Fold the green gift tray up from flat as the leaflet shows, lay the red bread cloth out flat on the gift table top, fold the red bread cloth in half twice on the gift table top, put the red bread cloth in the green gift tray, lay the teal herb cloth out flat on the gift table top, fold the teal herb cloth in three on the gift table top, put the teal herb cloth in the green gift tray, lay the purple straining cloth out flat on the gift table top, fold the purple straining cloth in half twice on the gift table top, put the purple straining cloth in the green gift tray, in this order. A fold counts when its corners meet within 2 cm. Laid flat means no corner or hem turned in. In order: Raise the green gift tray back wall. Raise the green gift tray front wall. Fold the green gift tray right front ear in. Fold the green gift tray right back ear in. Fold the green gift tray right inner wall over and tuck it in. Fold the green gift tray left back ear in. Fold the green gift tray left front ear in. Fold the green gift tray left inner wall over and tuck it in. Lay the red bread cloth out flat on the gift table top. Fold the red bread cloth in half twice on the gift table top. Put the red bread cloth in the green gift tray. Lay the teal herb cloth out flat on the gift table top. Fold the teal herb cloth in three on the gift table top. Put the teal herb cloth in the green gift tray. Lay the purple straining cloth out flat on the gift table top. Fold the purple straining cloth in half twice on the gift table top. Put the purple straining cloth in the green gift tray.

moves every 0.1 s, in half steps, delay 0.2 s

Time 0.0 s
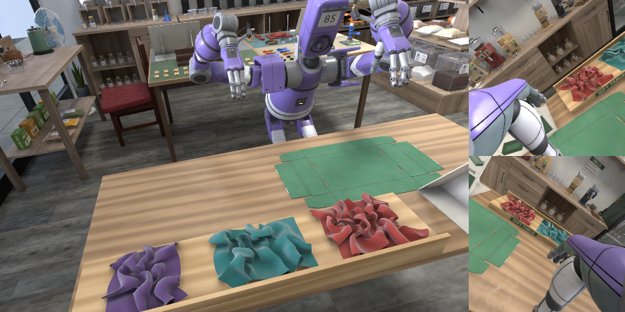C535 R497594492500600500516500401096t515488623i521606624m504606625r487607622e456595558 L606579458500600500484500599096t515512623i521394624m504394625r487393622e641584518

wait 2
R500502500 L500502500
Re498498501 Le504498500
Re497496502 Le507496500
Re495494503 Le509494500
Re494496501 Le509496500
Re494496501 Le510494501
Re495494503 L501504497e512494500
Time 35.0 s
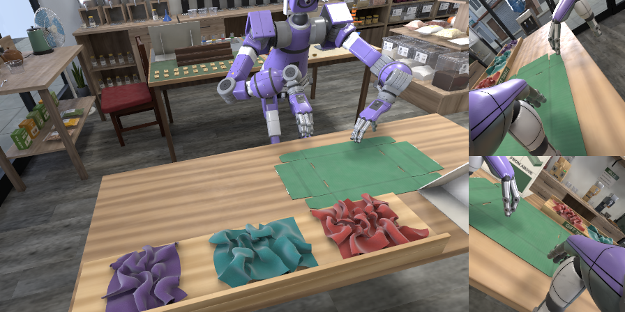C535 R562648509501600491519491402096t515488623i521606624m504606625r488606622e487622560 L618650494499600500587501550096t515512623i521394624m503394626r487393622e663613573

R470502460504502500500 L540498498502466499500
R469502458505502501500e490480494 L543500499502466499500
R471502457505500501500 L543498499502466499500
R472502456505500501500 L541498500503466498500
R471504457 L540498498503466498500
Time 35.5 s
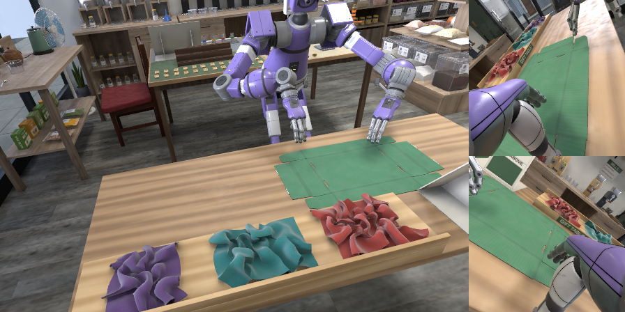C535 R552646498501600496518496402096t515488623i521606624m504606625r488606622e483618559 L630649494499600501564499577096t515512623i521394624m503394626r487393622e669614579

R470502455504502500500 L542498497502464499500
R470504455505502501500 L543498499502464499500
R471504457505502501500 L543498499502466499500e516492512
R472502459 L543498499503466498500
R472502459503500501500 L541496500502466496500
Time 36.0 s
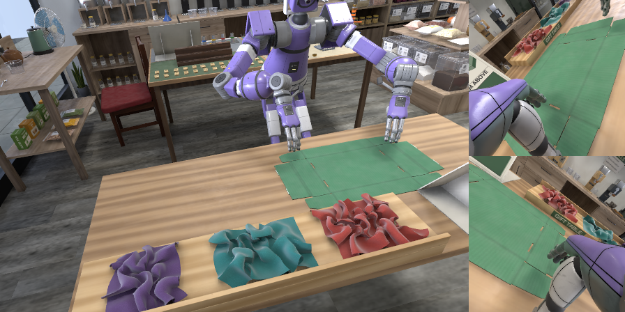C535 R545648486499600501517501402096t515488623i521606624m504606625r488606622e483615557 L641648494499600503535497593096t515512623i521394624m503394626r487393622e673613583

R471502457505500501500 L538496499501466497500
R470502455505502501500 L542498497502464499500
R471502457505502501500 L542498497502464499500
R471502457 L543498499503466498500
R473502460503502501500 L539498501503468498500
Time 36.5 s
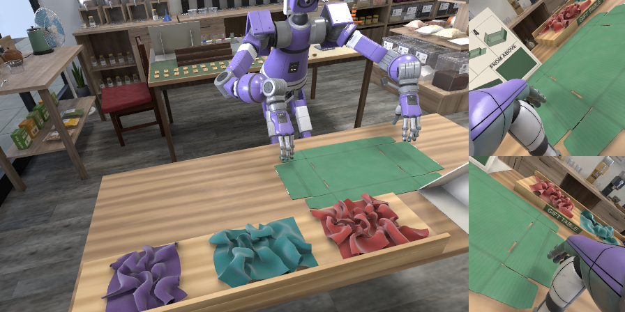C535 R537648476499600505517506402096t515488623i521606624m504606625r488606622e485612554 L651648493499600505507495600096t515512623i521394624m503394626r487393622e676612585

R482502476503502501500 L525498500502480499500
hold
hold
hold
hold
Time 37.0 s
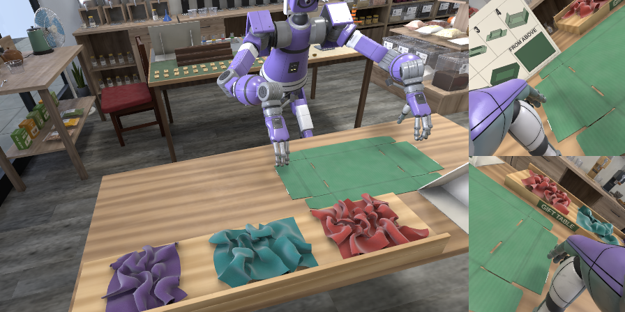C535 R532648468499600509516509402096t515488623i521606624m504606625r488606622e488610551 L659647493499600507485493599096t515512623i521394624m503394626r487393622e676611585

B503500500
B514500500
B529500500
B541500500
B543500500
B534500500
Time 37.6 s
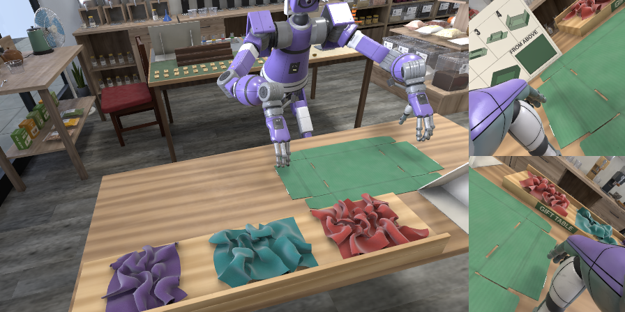C535 R533648464498600508515508402096t515488623i521606624m504606625r488606622e489610545 L660646488499600506485494599096t515512623i521394624m503394626r487393622e677611580

B519500500
hold
R499496505
hold
hold
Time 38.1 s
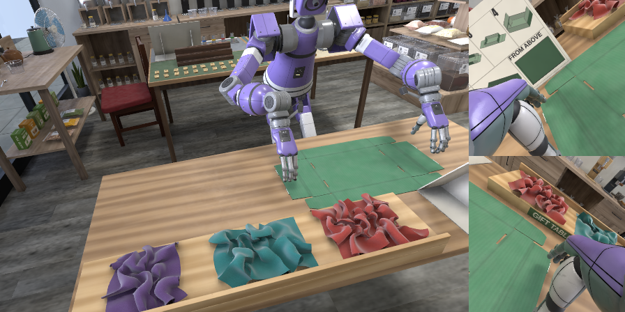C535 R535649448498600509515509402096t515488623i521606624m504606625r488606622e492610530 L662648472499600507485493599096t515512623i521394624m503394626r487393622e679611565

L501502497500498500500
hold
hold
hold
R504508468 L505510469
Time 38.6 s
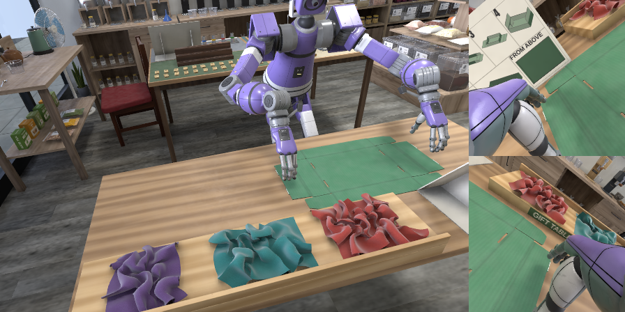C535 R535649449498600508515509402096t515488623i521606624m504606625r488606622e491610531 L662647473499600507484493599096t515512623i521394624m503394626r487393622e679611566

R510516437 L509518439
R513522421 L510520425
R511520427 L510518432
R506510455 L507510459
hold
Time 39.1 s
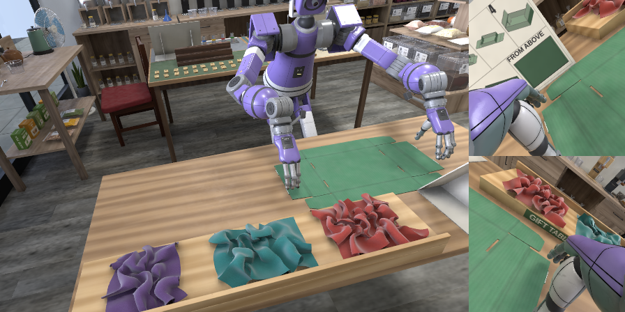C535 R537652438499600509516509402096t515488623i521606624m504606625r488606622e502608525 L664650463499600507485493599096t515512623i521394624m503394626r487393622e673610557

hold
hold
hold
hold
hold
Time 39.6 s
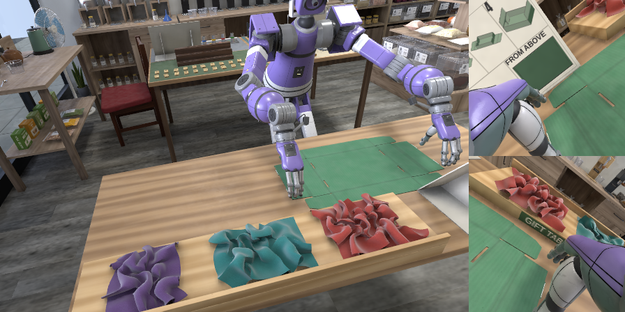C535 R537653432498600509515509402096t515488623i521606624m504606625r488606622e508605522 L665651458499600507485493599096t515512623i521394624m503394626r487393622e669609553

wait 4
R503510501 L503510501
R504522502 L505522501
R505528501 L505526501503500501500
R504526502 L505524501
R505520504 L506524503502498499500
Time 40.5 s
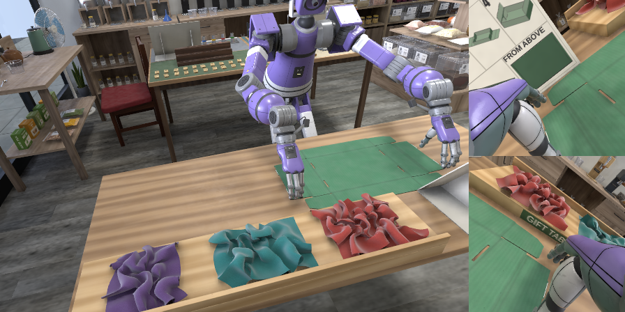C535 R538656433498600508515509402096t515488623i521606624m504606625r488606622e509606522 L665654458499600507484493599096t515512623i521394624m503394626r487393622e668610553

R504514507 L506524506
R500506509 L502514508
R497504511 L500504512
R498502513 L499502514501500502500m501500500
R496502514 L497502515
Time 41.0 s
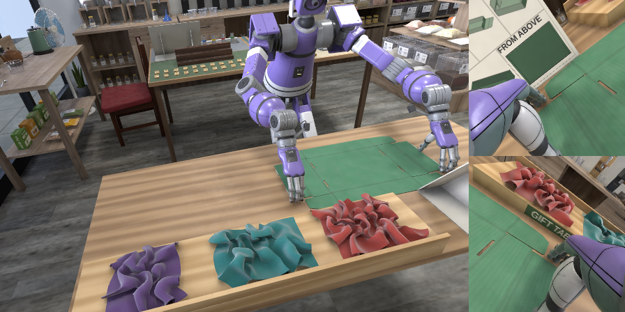C535 R539659434498600508516508402096t515488623i521606624m504607625r488606622e508609523 L666659459499600508484492598096t515512623i521394624m504394626r487393622e668611554

R496502521 L495500524
R495502528m500498501 L493500532m500501500
R494502533 L491500537
R494502533 L491500537
R492502534m500497501 L492502539
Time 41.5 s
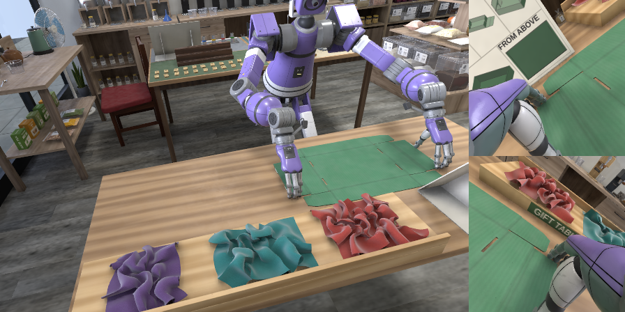C535 R538659439498600508515508402096t515488623i521606624m504608625r488606622e503612527 L665659466499600508484492598096t516512623i521394624m504393625r487393622e672614559

R492502534e466504517 L491502537e524500530
R494502533 L491502537
R494502533m500497500 L491502537m500502500
R494504533m500497500 L493502536
R493504532m500497500 L492502534
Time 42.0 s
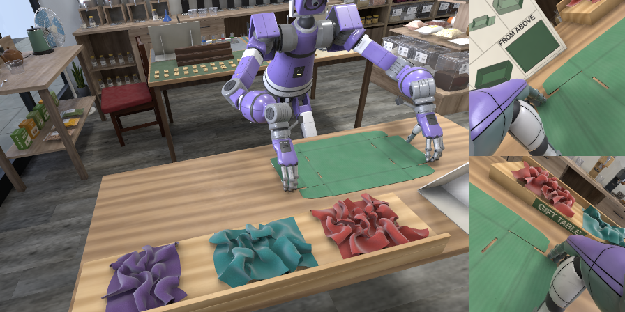C535 R536659448498600507515508401096t515488623i521606624m504607625r488606622e494614532 L663659475499600508484492598096t516512623i521394624m504393625r487393622e678615568

R496502521 L495500524
R498502508
Lm500501501
hold
hold
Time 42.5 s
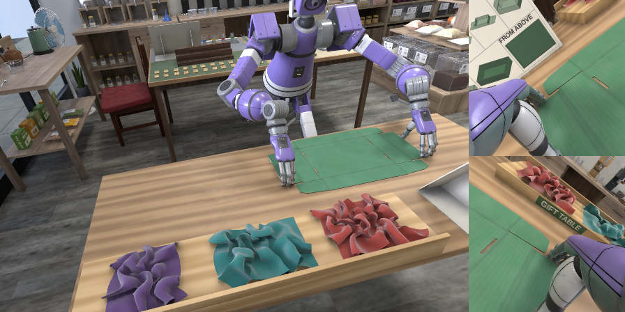C535 R535659454498600508515508402096t515488623i521606624m504606625r488606622e489615536 L662659482499600508484492598096t516512623i521394624m504394625r487393622e682616574

Rm499498501
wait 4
R501504497m500498501 L502504492m500499500
R500504496 L504506486
R500506496 L503506489
L502508496
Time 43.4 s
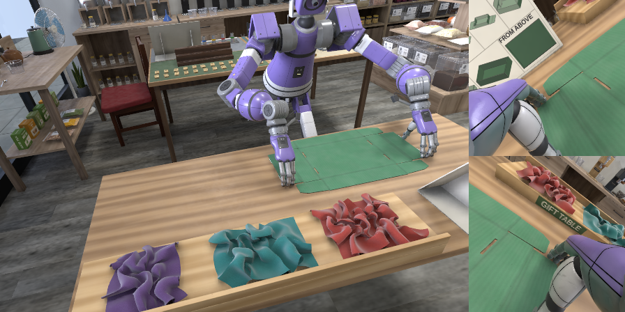C535 R535659454498600508516508402096t515488623i521606624m504605626r488606622e489615535 L662659481498600508484492598096t516512623i521394624m504395626r487393622e681616573

R500508500m500501500 L500508504m500497500
R499508503 L498508513
Rm500502500 L500506512
hold
hold
